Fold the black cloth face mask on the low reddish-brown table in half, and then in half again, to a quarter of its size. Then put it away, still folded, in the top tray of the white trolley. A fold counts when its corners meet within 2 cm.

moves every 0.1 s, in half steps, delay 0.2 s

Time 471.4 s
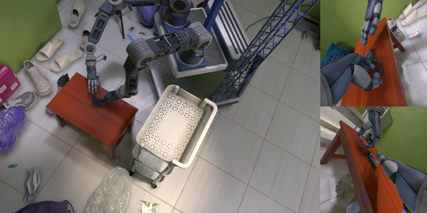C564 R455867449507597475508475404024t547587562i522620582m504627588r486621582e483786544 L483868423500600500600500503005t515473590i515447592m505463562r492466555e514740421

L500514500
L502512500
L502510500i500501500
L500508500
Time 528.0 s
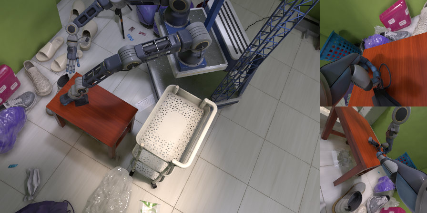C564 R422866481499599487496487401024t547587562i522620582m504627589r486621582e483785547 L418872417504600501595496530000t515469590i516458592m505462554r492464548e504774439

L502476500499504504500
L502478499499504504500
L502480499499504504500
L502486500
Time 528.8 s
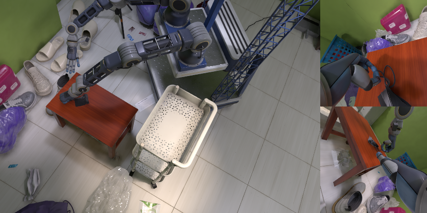C564 R422866481499599487496487401024t547587562i522620582m504627589r486621582e483785547 L419867417500600500596500527000t515469590i516458592m505462554r492464548e504766438

hold
L503486503500502500500
L507474504500504502500
L511464505500506502500
L513460505500508500500
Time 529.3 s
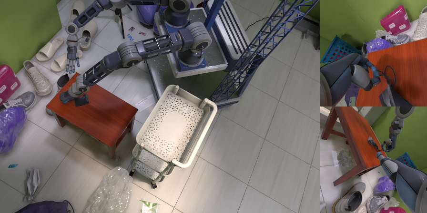C564 R422866481499599487496487401024t547587562i522620582m504627588r486621582e483785547 L419864417500600500597500526000t515469590i516458592m505462554r492464548e504763437

L517458506
L523460506
L527462507
L529466507
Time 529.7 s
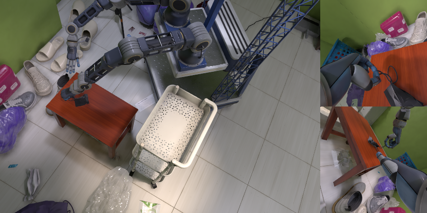C564 R422866481499599487496487401024t547587562i522620582m504627588r486621582e483785547 L423856419500600500597500522000t515469590i516458592m505462554r492464548e505751436

L531468507
L534470506
L535472506
L537476509
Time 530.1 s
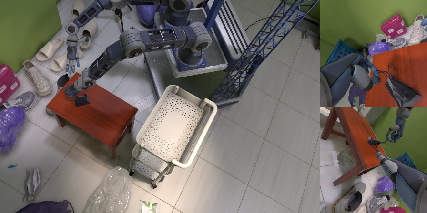C564 R422866481499599487496487401024t547587562i522620582m504627588r486621582e483785547 L430849420500600500597500523000t515469590i516458592m505462554r492464548e506740437

L539478509
L541480508500502500500
L541484508
L543488508
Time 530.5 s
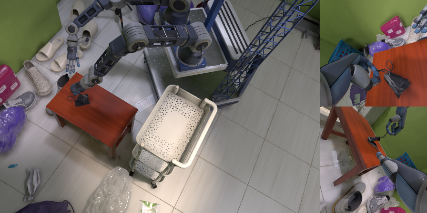C564 R422866481499599487496487401024t547587562i522620582m504627588r486621582e483785547 L438844422500600500598500522000t515469590i516458592m505462554r492464548e509731438

L543492510
L543496508
L543500508
L543500508
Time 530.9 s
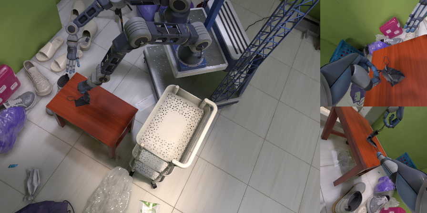C564 R422866481499599487496487401024t547587562i522620582m504627588r486621582e483785547 L448843424500600500598500522000t515469590i516458592m505462554r492464548e510725439

L543504510
L543508508
L541512508
L539514507
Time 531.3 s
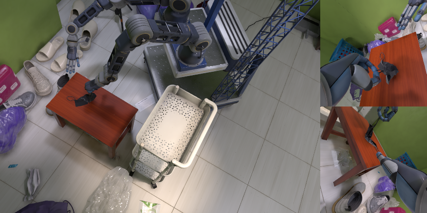C564 R422866481499599487496487401024t547587562i522620582m504627588r486621582e483785547 L457844426500600500598500522000t515469590i516458592m505462554r492464548e511722440

L539518509
L539520509
L537524507
L534526506
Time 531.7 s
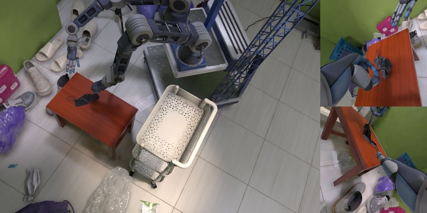C564 R422866481499599487496487401024t547587562i522620582m504627588r486621582e483785547 L465848428500600500598500522000t515469590i516458592m505462554r492464548e511724440

L532530506
Rm500502497 L529532507
L527534507
L524532504
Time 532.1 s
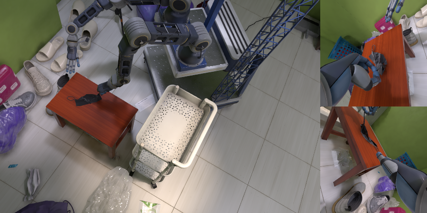C564 R422866481499599487496487401024t547587562i522620582m504627588r486621582e483785547 L472855429500600500598500522000t515469590i516458592m505462554r492464548e509729439

L520528503500502498500
Rm500502497 L518526502501502496500
L514524501501504496500
L515524499501504494500
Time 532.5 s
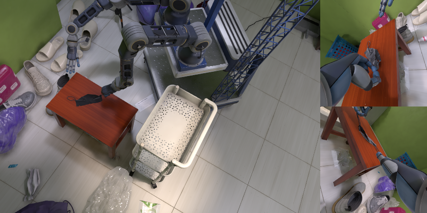C564 R422866481499599487496487401024t547587562i522620582m504627588r486621582e483785547 L477862430501600500598499521000t515469590i516458592m505462554r492464548e507734438

L515526499501504494500
L514524501501504496500
L512520501501502496500
L508512500500502498500
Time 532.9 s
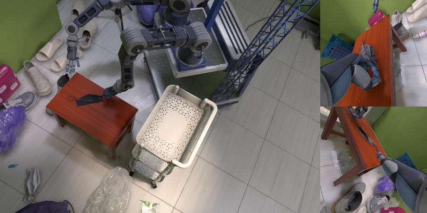C564 R422866481499599487496487401024t547587562i522620582m504627589r486621582e483785547 L480868430505600501598495518000t515469590i516458592m505462554r492464548e507739436

L504506499
hold
L502498500
hold
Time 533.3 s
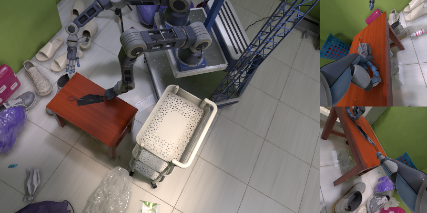C564 R422866481499599487496487401024t547587562i522620582m504627589r486621582e483785547 L481870430506600501598494517000t515469590i516458592m505462554r492464548e506741436

R503496497
R506494477505508497500
R509490453510516494500
R515486428514522491500
R519484414517526488500
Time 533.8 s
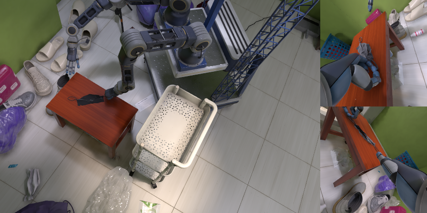C564 R423865476501600490490490401024t547587562i522620582m504627589r486621582e482782544 L481870430506600501598494517000t515469590i516458592m505462554r492464548e506741435

R520484408517528488500
R518484408517530488500
R518484408519530488500
R517486412517528490500
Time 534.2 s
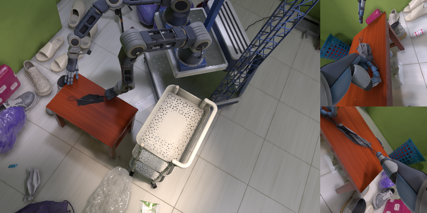C564 R427862457510599502469505405024t547587562i522620582m504627588r486621582e480771525 L481870430506600501598494517000t515469590i516458592m505462554r492464548e506741436

R514500435512520493500
R508516465507512496500
R503524486
R501526496 L500498500
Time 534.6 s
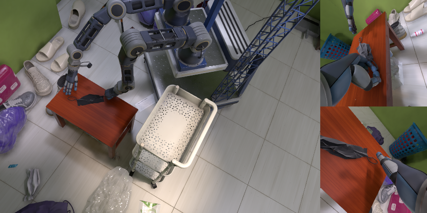C564 R430863443517598510455517412024t547587562i522620582m504627588r486621582e484770507 L481870430506600501598494517000t515469590i516458592m505462554r492464548e506741436

R502522500500500500500
R502516500
hold
hold
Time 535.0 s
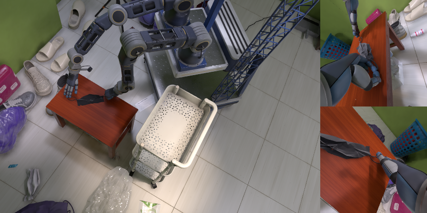C564 R430868442518598510455517412024t547587562i522620582m504627588r486621582e485776505 L481870430506600501598494517000t515469590i516458592m505462554r492464548e506741436

R500498500
hold
R502498500
hold
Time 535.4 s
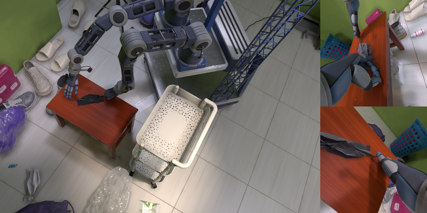C564 R430868442518598510455517412024t547587562i522620582m504627588r486621582e485776505 L481870430506600501598494517000t515469590i516458592m505462554r492464548e506741436

hold
R502502500
R502506500
R502508500
R500508500
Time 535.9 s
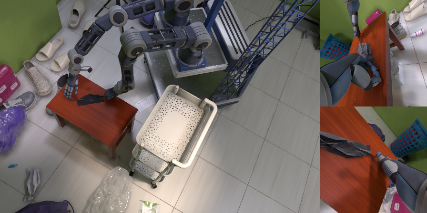C564 R430869442517598510455517412024t547587562i522620582m504627588r486621582e486777505 L481870430506600501598494517000t515469590i516458592m505462554r492464548e506741436

R502510500m500503497
hold
Rm499501498
R502500500m499501498
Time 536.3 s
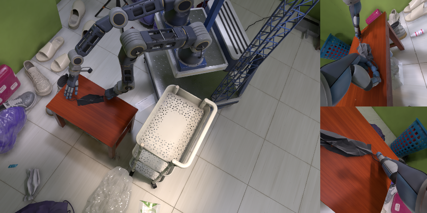C564 R430871442517598510455517412026t547587562i522620582m504631584r486621582e486779505 L481870430506600501598494517000t515469590i516458592m505462554r492464548e506741436

Rm499500500
Rm499498502
R502500500502500500500m500497503
R502502500505500505500m500496503
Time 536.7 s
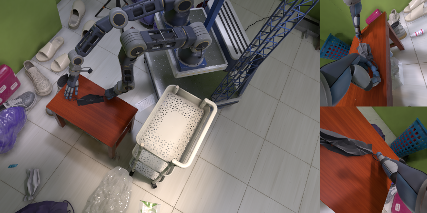C564 R430871442517598510455517412027t547587562i522620582m503632582r485621582e486779504 L481870430506600501598494517000t515469590i516458592m505462554r492464548e506741436

R501504502507498512500m500497502
R501504502512496517500m499496505r499500500
R503504503514496520500
R503504503512496519500m499495506r499500501
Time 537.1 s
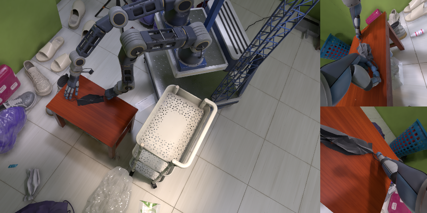C564 R429872442508599515455517413026t547587562i522620582m504631581r486622582e486775503 L481870430506600501598494517000t515469590i516458592m505462554r492464548e506741436

R501504502511496513500m499495506
R501506502507498506500m500495506
Rm500495507r501500500
Rm500495507
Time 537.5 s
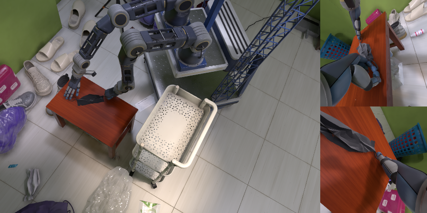C564 R429872442497598520455516412026t547587562i522621581m503631583r485622582e487770499 L481870430506600501598494517000t515469590i516458592m505462554r492464548e506741436

Rm499495506
Rm499494507r500500499
Rm500493507
Rr500499500 L502498500
R505508505i501500500m500493507r500499500 L504500501
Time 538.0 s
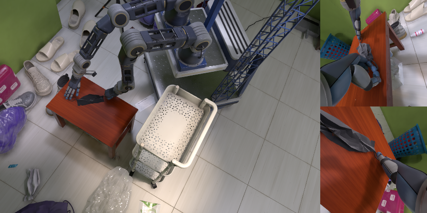C564 R429872442496598519455515412026t547587562i522621581m504630584r486620585e486770500 L481870430506600501598494517000t515469590i516458592m505462554r492464548e506741436

R505508505r499503496 L508500500500502500500
L512500501
Rm500493508r499504495 L512500501500502498500
R505508505i500499501r500503496 L512500501500504498500
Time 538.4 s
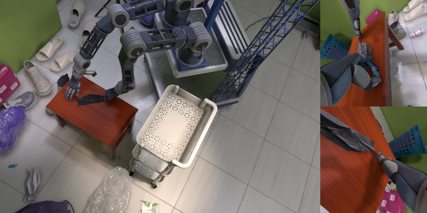C564 R429872442496598519455515412026t547587562i523621581m504630584r485619585e486770500 L483870430506600501599494516000t515469590i516458592m505462554r492464548e507741435

L514500501
Rm500492509r500499500 L512500501
Rm500491509r500502497 L508500502498502500500
L504498501
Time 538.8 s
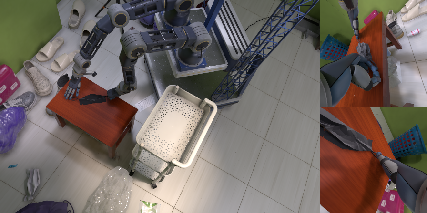C564 R429872442496598519455515412026t547587562i523620581m504630584r485619585e486770500 L485871430507600501599493514000t515469590i516458592m505462554r492464548e507742434

Rm500491509r500504495 L502498500
hold
Rm500491510
Rr500499500
Rr499502497 L504498501
L506498501
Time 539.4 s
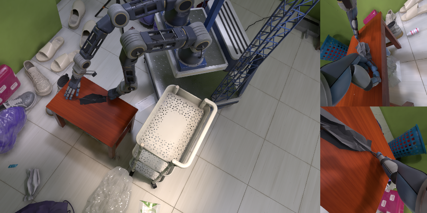C564 R429872442496598518455514412026t547587562i523620581m504630585r486619585e486770500 L486871430507600501599493513000t515469590i516458592m505462554r492464548e507742435

R505510505 L508498500
Rr500503496 L510498500501500502500
R505508505i499500500 L510498502
L508498502
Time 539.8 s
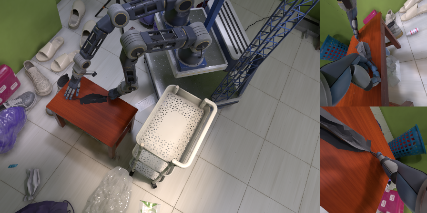C564 R429872442495598518455514412026t547587562i523620582m504630585r485619585e486770500 L487871430507600501599493513000t515469590i516458592m505462554r492464548e507742434

hold
L502498500
Ri500501500
hold
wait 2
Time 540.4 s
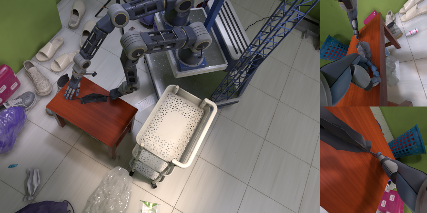C564 R429872442496598518455514412026t547587562i522621581m504630585r485619585e486770500 L488871430507600501599493513000t515469590i516458592m505462554r492464548e507742434

Ri500500499
Rr500499500 L498498500
Rm499490509r500502497 L496498499
Ri500500501 L494498501
Ri500500501m499490509 L492498500
Rm500490510 L490498500
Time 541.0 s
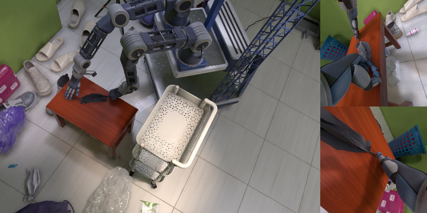C564 R429872442495598518455514412026t547587562i523621581m504629585r486618586e486770500 L487871430507600501599493513000t515469590i516458592m505462554r492464548e507742434

Ri500500499m500489510 L488498499
L490498500
Ri500501498m500489511 L492498500
Ri500501498m500490510
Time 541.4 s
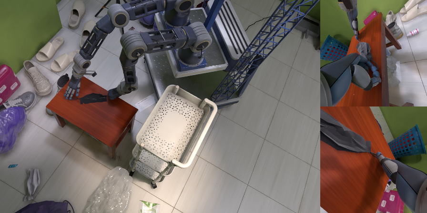C564 R429872442496598518455514412025t547587562i522620582m503629585r486619585e486770500 L485871430507600501599493513000t515469590i516458592m505462554r492464548e507742434

hold
Ri500502497m500489510 L500498500
hold
Ri500502496
R506506508i500502496m500489511
R506498508509502496500i500502496
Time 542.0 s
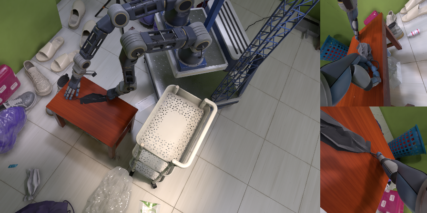C564 R429872442495598518455514412025t547587562i522620582m503628586r486619585e486770500 L484871430507600501599493513000t515469590i516458592m505462554r492464548e507742434

R504488507510502494500i500502497
R503480505i500502498m500491509
R499472512505498495500m501492507
R496466526501496496500m501495504
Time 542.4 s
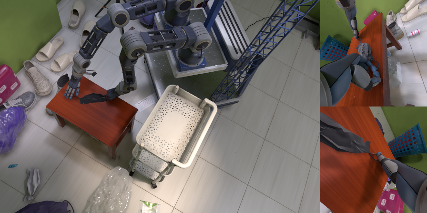C564 R429869443497598521455518413022t547587562i522620582m503622593r486619585e486767499 L484871430507600501599493513000t515469590i516458592m505462554r492464548e507742434

R490462551490490498500m500506494
R488468577482482498500m500510491
R482480592478476497500m500509491
R482498592476474496500m500505495r500499500
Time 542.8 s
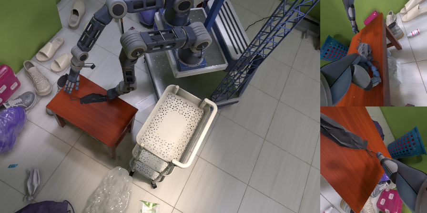C564 R427862453498599515462513408024t547587562i522622580m504624591r486619585e481761514 L484871430507600501599493513000t515469590i516458592m505462554r492464548e507742434

R479510594476472496500r500502497
R479516594478472497500
R482516584480476497500
R487514563484482498500m500501499
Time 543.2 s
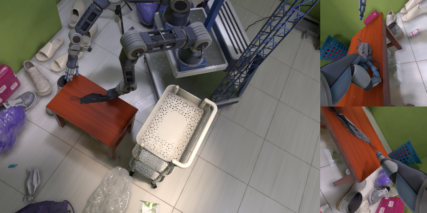C564 R423864473499600498482498402026t547587562i522622580m504629586r486618586e481776541 L484871430507600501599493513000t515469590i516458592m505462554r492464548e507742434

R493508539490488500500r499503496
R498502518
Rm500501499
hold
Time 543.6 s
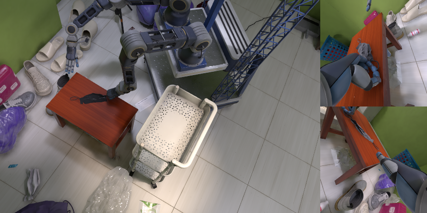C564 R421866482501599489492489401027t547587562i522622580m504630585r485619585e483785546 L484871430507600501599493513000t515469590i516458592m505462554r492464548e507742434

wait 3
R503498497
hold
Rr500499500
Rr500502497
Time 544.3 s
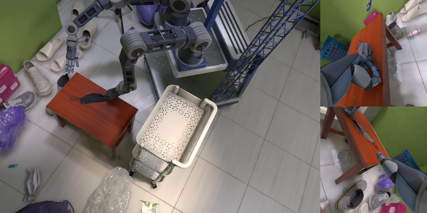C564 R421866482501599489492490401027t547587562i522622580m504631584r485619585e483784546 L484871430507600501599493513000t515469590i516458592m505462554r492464548e507742434

Rr500503496
L500496502
L499484504499498498500
L496470507499494498500
L491456510500492500500
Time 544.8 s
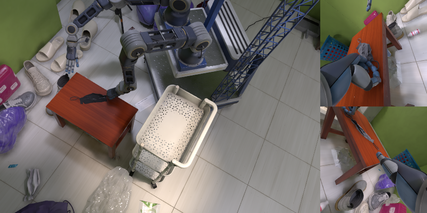C564 R421866482501599489492490401027t547587562i522622580m504631584r486619585e483784546 L484869430507600501599493514000t515469590i516458592m505462554r492464548e507740435

L487448509500494500500
L482446506500496500500
L473448500
L468452496
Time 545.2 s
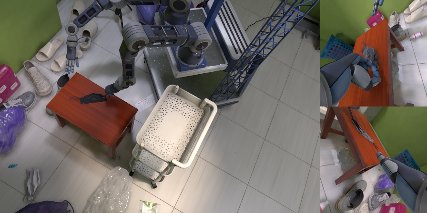C564 R421866482501599489492490401027t547587562i522622580m504631584r485619585e483784546 L481859432507600501598493518000t515469590i516458592m505462554r492464548e508730439

L463454493
L459460492
Rr500499500 L453464491
Rr500502497 L451470490
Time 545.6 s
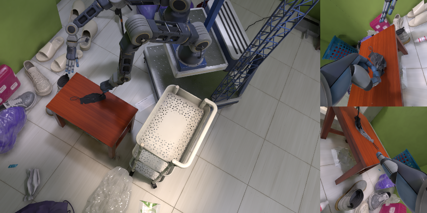C564 R421866482501599489492490401027t547587562i522622580m504631584r485619585e483784546 L473850431507600501598492519000t515469590i516458592m505462554r492464548e511722440

L449474490
L447480489
L445486489
L445494489
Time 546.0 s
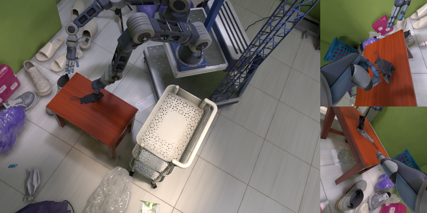C564 R421866482501599489492490401027t547587562i522622580m504631584r486619586e483784546 L461844429508600501598492519000t515469590i516458592m505462554r492464548e512720440

L445498489
L445504489
L445510491
L447516489
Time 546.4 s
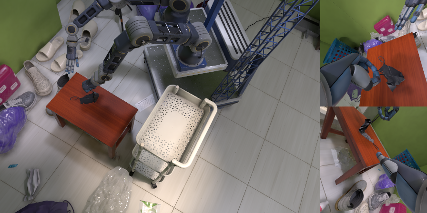C564 R421866482501599489492490401027t547587562i522622580m504631584r486619586e483784546 L449844426508600501598492519000t515469590i516458592m505462554r492464548e511725438

L451522490
L453528491
L455530491
L461532493
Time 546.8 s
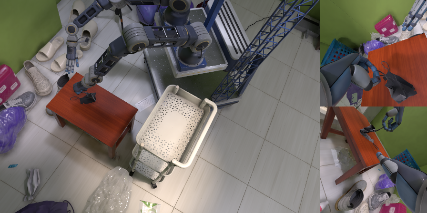C564 R421866482501599489492490401027t547587562i522622580m504631584r486619585e483784546 L437849424508600501598492519000t515469590i516458592m505462554r492464548e507736436

L466532494
L473532493
L477532494
L481526495
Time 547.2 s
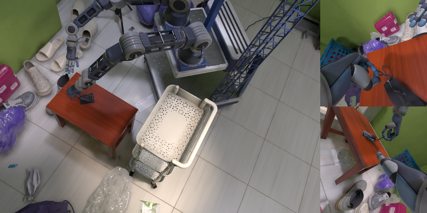C564 R421866482501599489492490401027t547587562i522622580m504631584r486619585e483784546 L429857422508600501598492519000t515469590i516458592m505462554r492464548e505748435

L486518497
L494508499
hold
hold
